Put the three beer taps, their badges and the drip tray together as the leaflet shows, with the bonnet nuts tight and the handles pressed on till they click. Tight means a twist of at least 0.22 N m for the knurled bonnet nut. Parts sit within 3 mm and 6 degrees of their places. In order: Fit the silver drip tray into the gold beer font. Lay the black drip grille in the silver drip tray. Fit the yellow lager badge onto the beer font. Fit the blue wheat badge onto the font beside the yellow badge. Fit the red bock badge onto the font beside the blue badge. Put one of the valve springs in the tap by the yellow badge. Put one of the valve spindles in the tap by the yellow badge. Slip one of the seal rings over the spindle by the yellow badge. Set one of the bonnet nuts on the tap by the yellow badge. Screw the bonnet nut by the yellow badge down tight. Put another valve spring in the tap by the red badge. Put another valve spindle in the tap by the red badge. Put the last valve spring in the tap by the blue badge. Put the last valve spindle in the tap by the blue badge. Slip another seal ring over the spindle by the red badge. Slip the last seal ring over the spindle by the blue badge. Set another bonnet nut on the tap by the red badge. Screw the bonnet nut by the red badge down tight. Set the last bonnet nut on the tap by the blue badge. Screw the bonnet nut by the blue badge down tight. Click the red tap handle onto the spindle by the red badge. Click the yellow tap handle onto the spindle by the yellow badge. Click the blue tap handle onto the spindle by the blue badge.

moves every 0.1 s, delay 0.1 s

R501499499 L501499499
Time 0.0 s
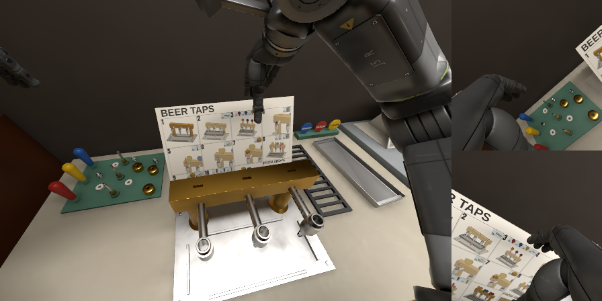C545 R517544328505600498492502600096t515488623i521606624m504606625r487607622l472604602e587535301 L417528307501600495502495400096t515512623i521394624m504394625r487393622l472396602e373534252 E497536

B498497501
B492490504
B484480508
B477470511
B470461514
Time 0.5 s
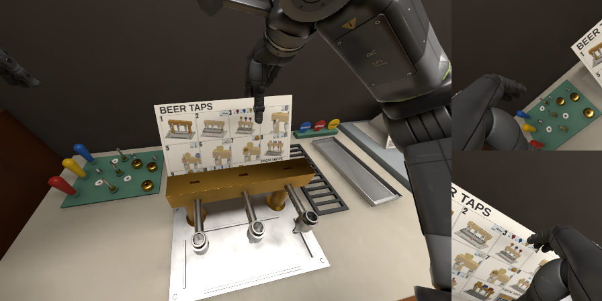C546 R518544328505600498492503600096t515488623i521606624m504606625r487607622l472604602e587534301 L417528306501600494502494400096t515512623i521394624m504394625r487393622l472396602e373534253 E497536

B466455516
B463451518
B461448519
B462449519
B464452517
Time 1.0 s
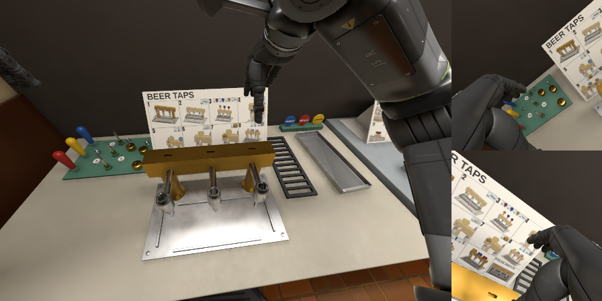C545 R517544328505600498492502600096t515488623i521606624m504606625r487607622l472604602e585535303 L417528307501600495502495400096t515512623i521394624m504394625r487393622l472396602e371534255 E497536

B468457515
B472464513
B478472511
B486482507
B494492503
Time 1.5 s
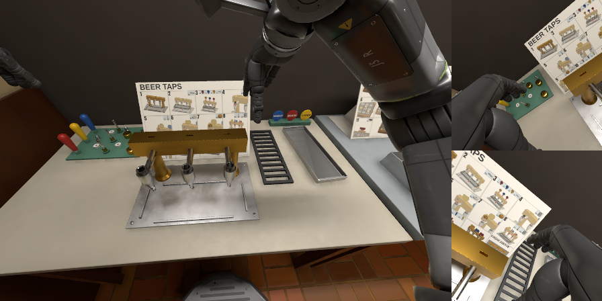C545 R517544329505600498492502600096t515488623i521606624m504606625r487607622l472604602e585535303 L416528307501600495502495400096t515512623i521394624m504394625r487393622l472396602e371534254 E497536

hold
hold
hold
hold
hold
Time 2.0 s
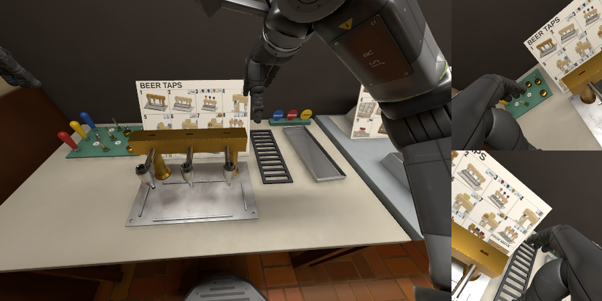C545 R517544328505600498492502600096t515488623i521606624m504606625r487607622l472604602e587535301 L416528307501600494502494400096t515512623i521394624m504394625r487393622l472396602e373534252 E497536

E494501
E474503
R500500500 E452506
E442507
E454506
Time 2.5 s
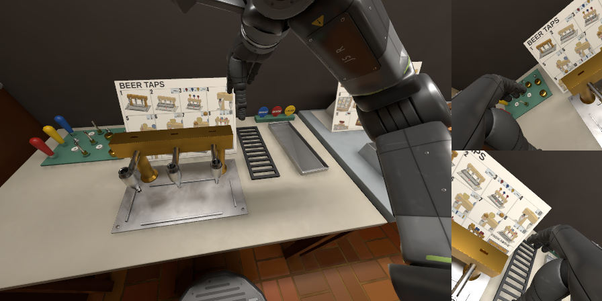C546 R505544330505600499481502598096t515488623i521606624m504606625r487607622l472604602e578534311 L408528296502600495514495401096t515512623i521394624m504394625r487393622l472396602e371534237 E490537

hold
hold
hold
hold
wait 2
R509499502500503500500t500501500i500499500m500498500r500498500l500499501e510496498
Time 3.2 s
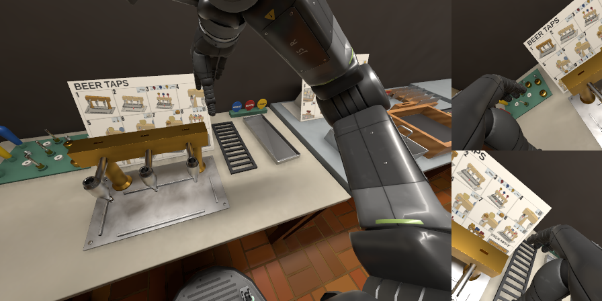C547 R493544330505600499469502595096t515488623i521606624m504606625r487607622l472604602e567534320 L400528284502600495526495404096t515512623i521394624m504394625r487393622l472396602e371534221 E483538

R518500505501506500500t500507501i500493501m500493500r500493500l500495503e520491495
R528501508501509500500t500511501i500488501m500488500r500488500l500492504e530486491
R532502510502511500500t500515501i500486501m500488500r500488500l501492504e534485488
R537504513502514500500t500513500i500488500m500488500r500488500l501492504e536484485 Le500497496
R539506515502516500500t500512500i500489500m500488500r500488500l500492503e537485483 L501499499
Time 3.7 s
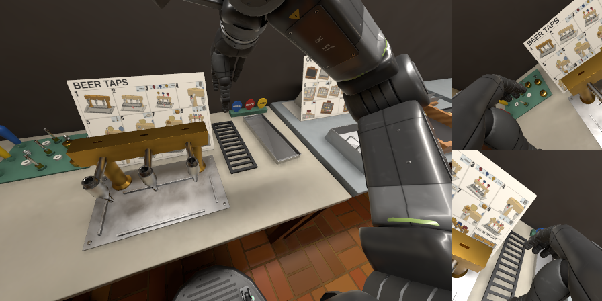C547 R503545333505600501482500598075t515502625i521591626m504593625r488593622l472596607e577530317 L400528284502600495526495404096t515512623i521394624m504394625r487393622l472396602e371534221 E483538

R540510517501517500500t500513500i500489500m500488500r500488500l500491502e535489483
R538510518502516500500t500513500i500488500m500488500r500488500l500488501e530490483
R536512518502516500500t500511500i500489500m500488500r500489500l500488500e527491483
R534513517502516500500t500503500i500498500m500499500r500494500l500491500e523491484
R532514517502516500500t501516497i500491498m500495499r500496500l500494500e518491486
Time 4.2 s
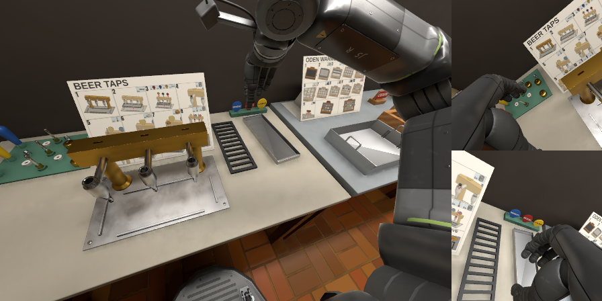C547 R521550342506600502510498600039t515520624i521573626m504574625r488574622l472578609e593523308 L400527284502600495526495404096t515512623i521394624m504394625r487393622l472396602e371533220 E483538

R528514516502516500500t500501500i500498500m500497500l500498500 Le500500501
R525517516502516499500t501508498i500493499m500495499l500499500e507502496
R522518518502517499500t499495501i500502501m500499500
R518517518503516499500e499500500
R515517517502516500500e496497501
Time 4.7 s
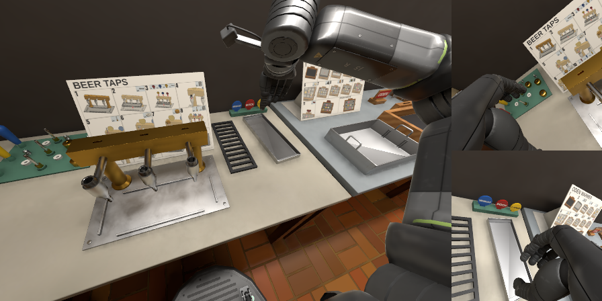C547 R534558351507600503537495593029t515526624i521569625m504571625r488572622l472574609e599522304 L400527284502600495526494404096t515512623i521394624m504394625r487393622l472396602e371534221 E483538

R513519515502516499500i500501500
R512521516502516499500t500499500e491498505
R512526517502516498500e488498506
R511528518502516498500
R510530519502516498500
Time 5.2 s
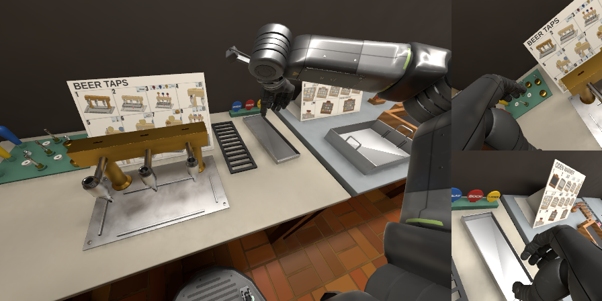C547 R540570361510599504560491579034t515523624i521571625m504571625r488572622l472574609e596521306 L400527284502600495526495404096t515512623i521394624m504394625r487393622l472396602e371533221 E483538

R509531520502516499500
R509535520501516499500
R508537520501516498500
R506539520502516498500
R504540519502516498500
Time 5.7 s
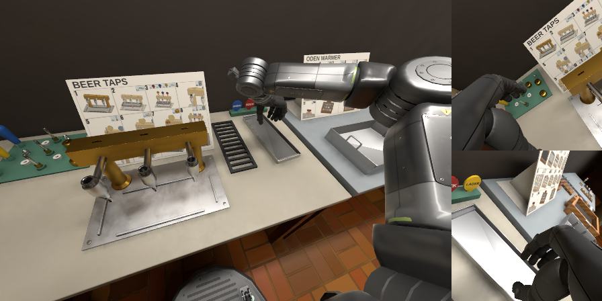C547 R544587371514599502579488559034t515522624i521571625m504571625r488572622l472574609e588528312 L400527284502600495526495404096t515512623i521394624m504394625r487393622l472396602e371533221 E483538

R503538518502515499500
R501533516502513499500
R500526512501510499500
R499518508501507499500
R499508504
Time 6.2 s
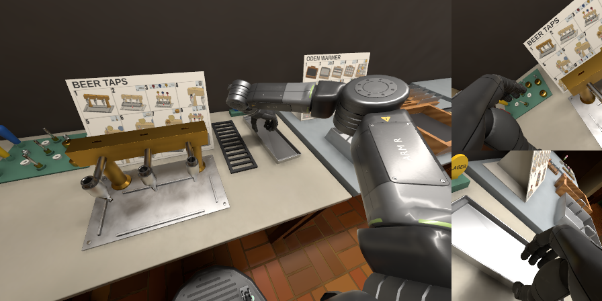C547 R545603379516599501590485540034t515522624i521571625m504571625r488572622l472574609e576538318 L400527284502600495526495404096t515512623i521394624m504394625r487393622l472396602e371533221 E483538

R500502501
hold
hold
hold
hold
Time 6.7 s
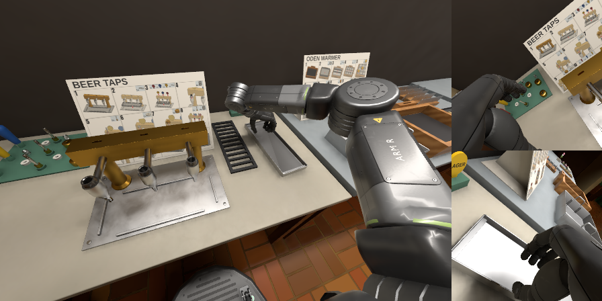C547 R545605380517599501591484538034t515522624i521571625m504571625r488572622l472574609e574539319 L400527284502600495526495404096t515512623i521394624m504394625r487393622l472396602e371533221 E483538

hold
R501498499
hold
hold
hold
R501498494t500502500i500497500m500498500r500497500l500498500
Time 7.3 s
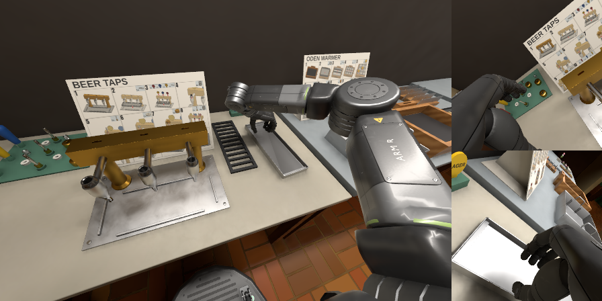C547 R545605380517599501591484538034t515522624i521571625m504571625r488572622l472574609e574539319 L400527284502600495526495404096t515512623i521394624m504394625r487393622l472396602e371533221 E483538

R502499488t501504499m500499500r500496500l500496500
R502500480500500501500t502517496i500491498m500496499l500496500
R503502475t500501500i500499500m500500501e512496496
R503505474t501511497i500493498m500497499
R502508477t499494502i500503501m500499501
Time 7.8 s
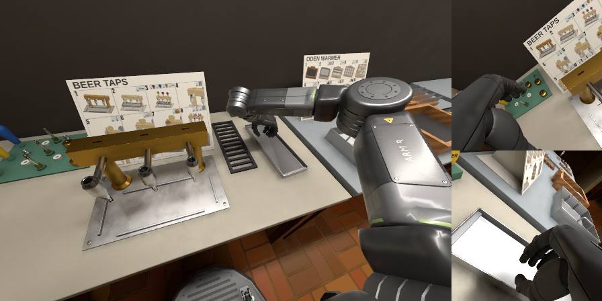C547 R546606372516599502591485539021t516531623i521565625m504569625r488568622l472570609e578539318 L400527284502600495526495404096t515512623i521394624m504394625r487393622l472396602e371534221 E483538

R501510481t500504500i500498500m500498500
R501510485t499493502i500504501m500500501
R501509490
R501508493
R501504496
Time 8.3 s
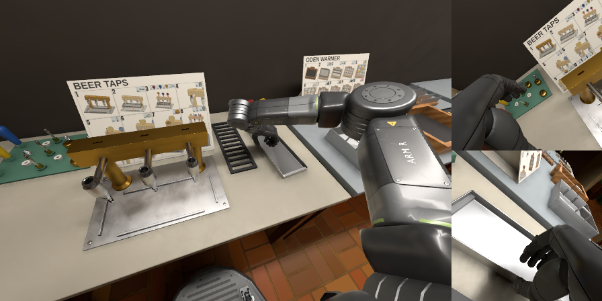C547 R546611365516599501591485539024t515528624i521567625m504568626r488568622l472570609e582540317 L400527284502600495526495404096t515512623i521394624m504394625r487393622l472396602e371534221 E483538

hold
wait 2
R500500499
R500501499
R500503499
R500504499
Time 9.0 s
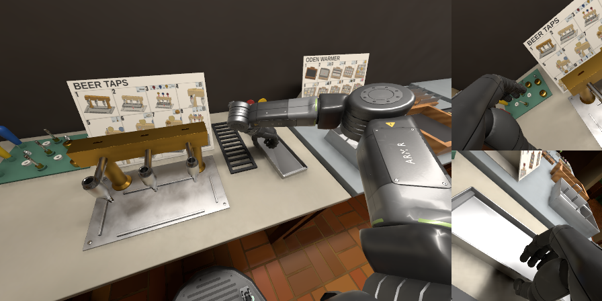C547 R546612364516599501591485538025t515527624i521567625m504568626r488568622l472570609e582541318 L400527284502600495526495404096t515512623i521394624m504394625r487393622l472396602e371534221 E483538

R501505499
R501505499
R501504499
R501504499
R501504499
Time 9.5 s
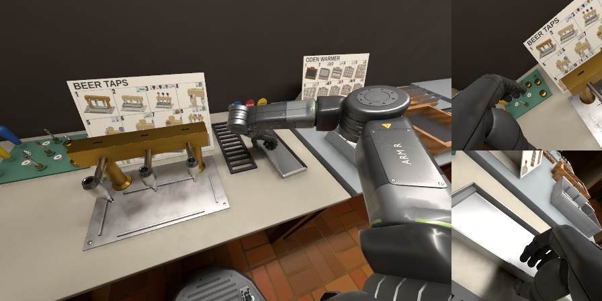C547 R546615364516599501591485538025t515527624i521567625m504568626r488568622l472570609e581542318 L400527284502600495526495404096t515512623i521394624m504394625r487393622l472396602e371534221 E483538

R501503499500499500500
R501502499
R501501498
hold
hold
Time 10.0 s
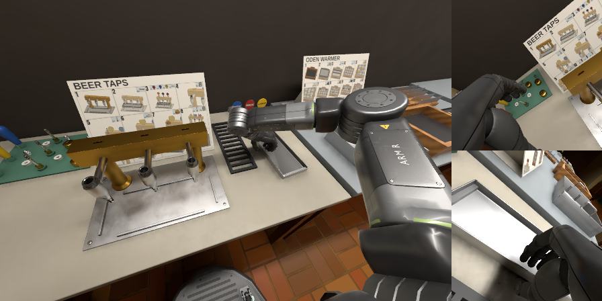C547 R546616364516599501591485539025t515527624i521567625m504568626r488568622l472570609e581543318 L400527284502600495526495404096t515512623i521394624m504394625r487393622l472396602e371534221 E483538

hold
Rt500504500i500496500m500494500r500495500l500495500
hold
Rt500504500i500495500m500494499r500495500l500494500
Rt500503500i500495500m500494499r500495500l500494500
Rt500503500i500495500m500495500r500495500l500494500
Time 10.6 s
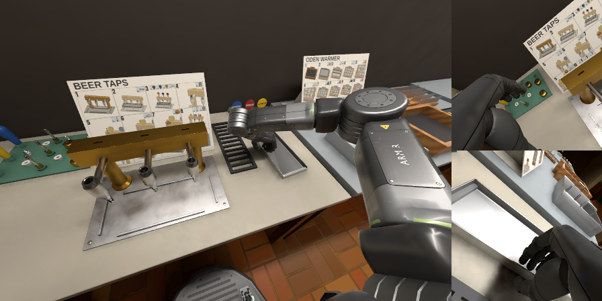C547 R546617364516599501591485539016t515531624i521562625m504561625r488563622l472564609e581543318 L400527284502600495526495404096t515512623i521394624m504394625r487393622l472396602e371534221 E483538

Rt500503500i500495500m500496500r500495500l500494500
Rt500504500i500495500m500495500r500495500l501494500
Rt500504500i500495500m500499500r500495500l501494500
Rt500504500i500494500m500501500r500499500
Rt500504500
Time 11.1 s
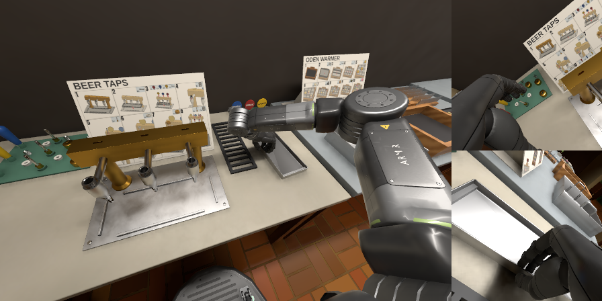C547 R546616364516599501591485539004t515536624i521555626m504556625r487555622l473554610e581543318 L400527284502600495526495404096t515512623i521394624m504394625r487393622l472396602e371534221 E483538

Rt500504500i500500499m500501500
Rt500504500
Rt500505498i499493498m500498499r500498499l500497500
Rt502519492i499484495m500494497r500496499
Rt504532482i498476490m501490495r501495498
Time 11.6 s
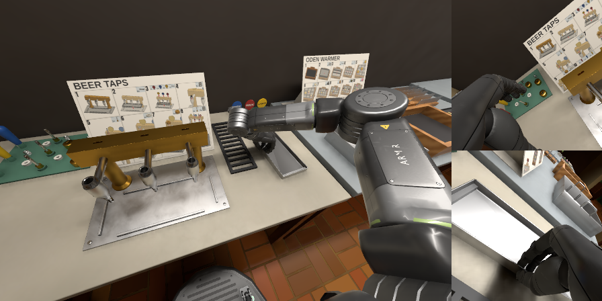C547 R546616364516599501591485539000t515540624i521555626m504556625r487556622l473552610e581543318 L400527284502600495526495404096t515512623i521394624m504394625r487393622l472396602e371534221 E483538

Rt505536478i497475487m501490495r501494498
Rt505536478i497475487
Rt505535479i497474487m500491496
R500498500r501494497
R500497499
R500496500
R501494500
R501493500
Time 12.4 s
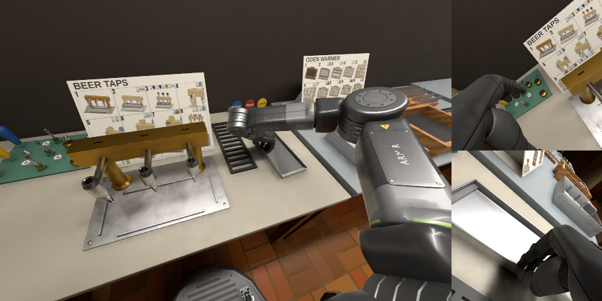C547 R546616364516599501591485539000t515542623i521553626m504554624r488554621l473550610e581543318 L400527284502600495526495404096t515512623i521394624m504394625r487393622l472396602e371534221 E483538

R501493499
R501494499
R501495499
R500495500
hold
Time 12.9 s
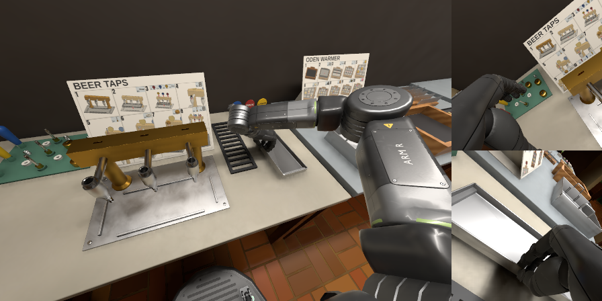C547 R546614364516599501591485539000t515542623i521553626m504554624r488555621l473550610e582542318 L400527284502600495526495404096t515512623i521394624m504394625r487393622l472396602e371534221 E483538

hold
R500497499
hold
hold
hold
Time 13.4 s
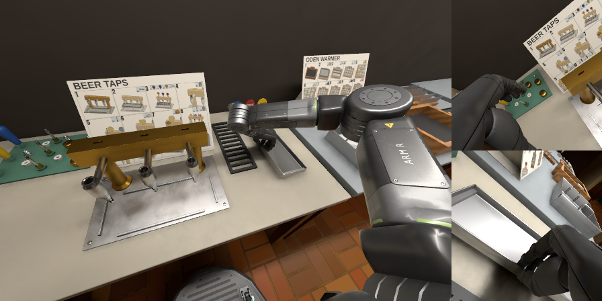C547 R546613364516599501591485539000t515542623i521553626m504554624r488555621l473550610e582541318 L400527284502600495526495404096t515512623i521394624m504394625r487393622l472396602e371534221 E483538

hold
R501496499
R501494499
R501492499
R501492498
R501492498
R501492499
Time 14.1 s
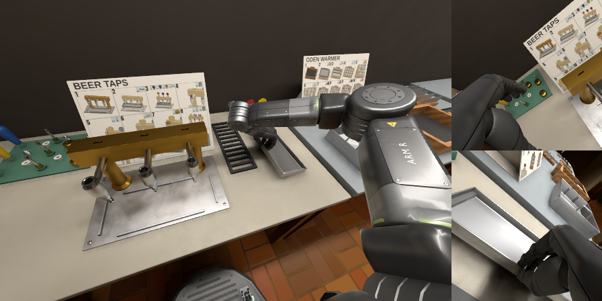C547 R546611364516599501591485539000t516542623i521553626m504554625r488555621l473550610e582540317 L400527284502600495526495404096t515512623i521394624m504394625r487393622l472396602e371534221 E483538

R501492499
R501492499e497493500
R500493499t505534481i497473486r500495498
R500494500501500499500e495491500
hold
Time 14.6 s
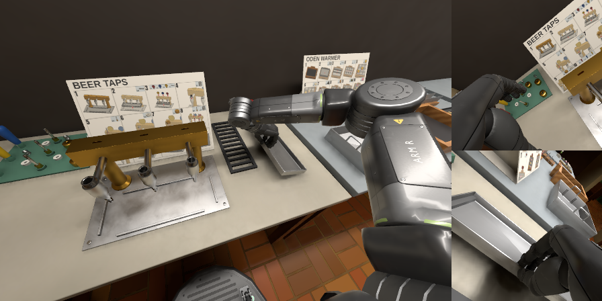C547 R546608363516599501591485539000t516543623i521554627m504554625r488555621l473550610e582537317 L400527284502600495526495404096t515512623i521394624m504394625r487393622l472396602e371533221 E483538

R500496499
Re497496500
hold
hold
hold
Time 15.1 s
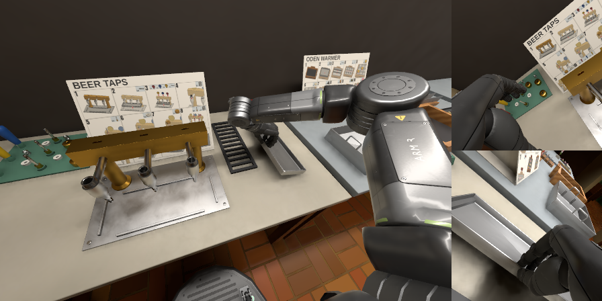C547 R546608363516599502591485539000t516543623i521554627m504555625r487554622l473550610e581535316 L400527284502600495526495404096t515512623i521394624m504394625r487393622l472396602e371534221 E483538

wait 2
R501497499501500498500
R500497499501500497500
R500497499502500496500
R500497499502500495500t504533481i497471485m500490494
R500496499503500493500
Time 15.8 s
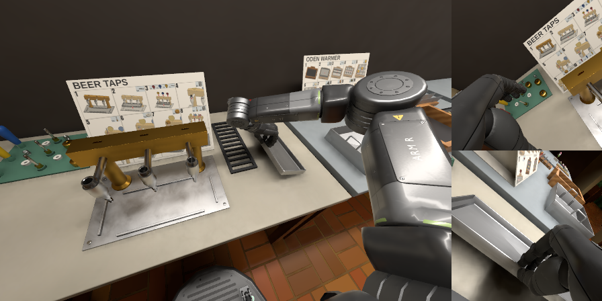C547 R546607364519598503590482539000t516543623i522554627m504555625r487555622l473550610e580535317 L400527284502600495526495404096t515512623i521394624m504394625r487393622l472396602e371534221 E483538

R499496499503500493500
R499496499503500493500
R499496498503500493500
R500496499503500492500
R500497499503501492500
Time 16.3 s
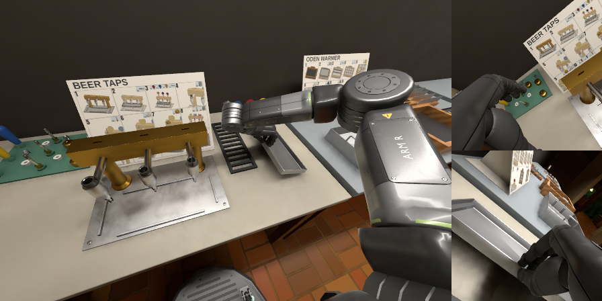C547 R546606364529595507588471538000t516543623i521555627m503554625r487554621l473550610e576535318 L400527284502600495526495404096t515512623i521394624m504394625r487393622l472396602e371534221 E483538

R499497499503500493500
R499497499502500494500
R500497499502500496500
R501497499501500497500
R501497499501500498500
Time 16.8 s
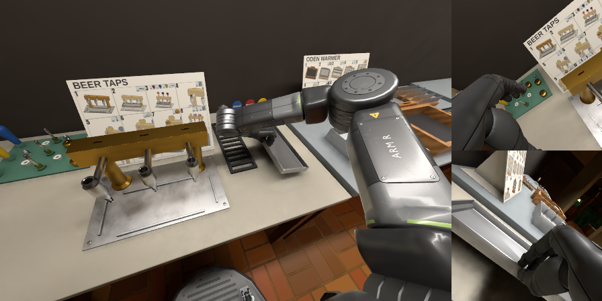C547 R546606364538592510584461537000t516543623i521555627m503554625r487554621l473550610e571535319 L400527284502600495526495404096t515512623i521394624m504394625r487393622l472396602e371534221 E483538

hold
hold
hold
hold
Rt503532482i497470484
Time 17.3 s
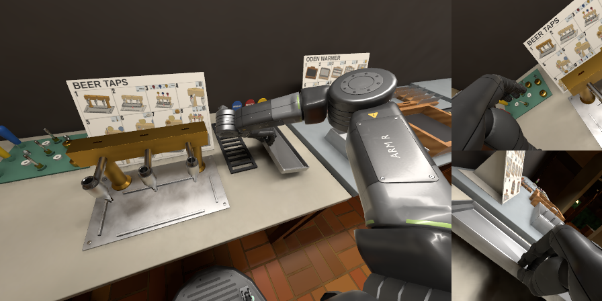C547 R546605364539591511584460536000t516543623i521555627m503554625r487554621l473550610e571535319 L400527284502600495526495404096t515512623i521394624m504394625r487393622l472396602e371534221 E483538

hold
hold
hold
B499500500
B497500500
B495500500
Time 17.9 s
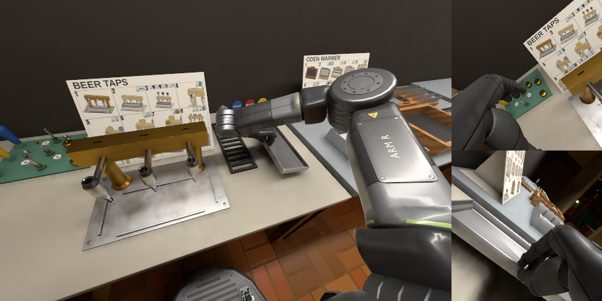C547 R546605364539591511584460536000t516542623i521555627m503554625r487554621l473550610e571535319 L400527284502600495526495404096t515512623i521394624m504394625r487393622l472396602e371534221 E483538

B494500500
B492500500
R500498499 B491500500
B490500500
B488500500
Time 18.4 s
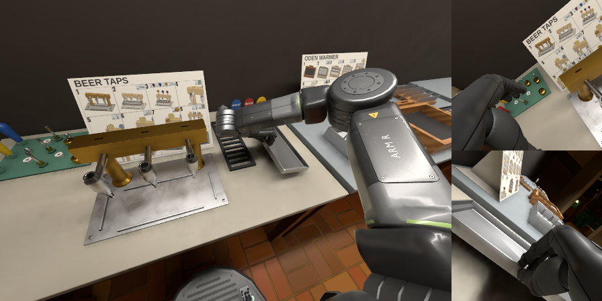C547 R546605364539591511584460536000t516542623i521555627m503554625r487554621l473550610e571535319 L400527284502600495526495404096t515512623i521394624m504394625r487393622l472396602e371534221 E483538

B487500500
B486500500
B486500500
B485500500
B484500500
